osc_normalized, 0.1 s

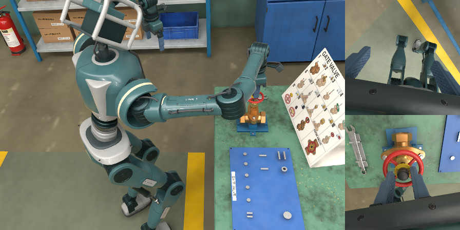R 519 -289 188, 0 0 -100, -45 -89 0, 28. L 314 161 287, 0 0 -100, 0 -100 0, 110. Base. Camera -250 -1054 1196, 31 62 -72, 84 -53 -9

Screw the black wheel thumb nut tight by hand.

[-0.001, 0.002, 0.003, 0.001, 0.001, 0.323, 0.49, 0.000, 0.000, 0.000, 0.000, 0.000, 0.000, -1.00, 0.000, 0.000, 0.000]
